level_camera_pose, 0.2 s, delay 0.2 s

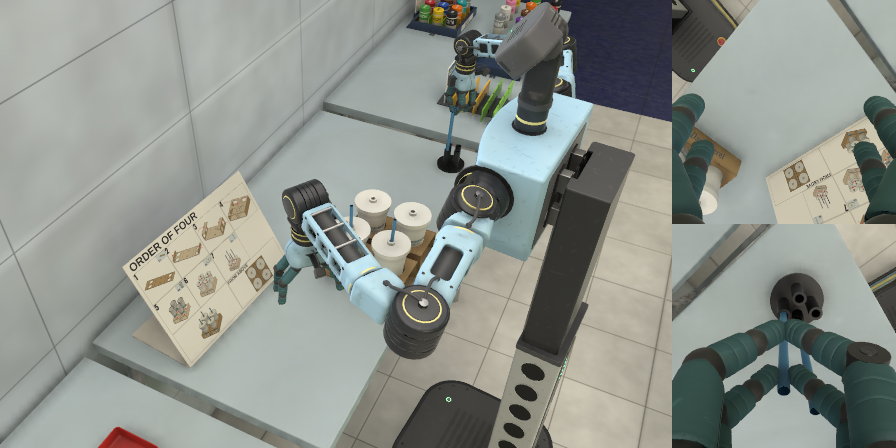R 394 1124 1833, 0 100 0, 43 0 -90, 0, tips 18 -5 130, 19 6 130, -19 10 131, -19 -10 130. L -50 990 938, 0 100 0, -95 0 -32, 105, tips 18 60 131, 19 -60 131, -19 -60 131, -19 61 131. Base. Camera 1325, 0 66 75, 100 0 0
R598781708500600500543500410000t500500500i500500500m500500500r500500500 L487747485500600500405500468105t500500500i500500500m500500500r500500500 B500500500

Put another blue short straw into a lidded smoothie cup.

R598779708500600500543500410000i500498499m500496499r500505499 L487747484500600500405500468104
